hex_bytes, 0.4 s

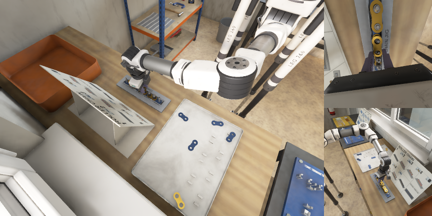R -89 613 480, 9 99 12, 41 -14 90, 25. Base. Camera 1473, 0 86 51, 100 0 0

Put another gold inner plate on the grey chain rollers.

7FC83181C86580A7E2FFF800800800
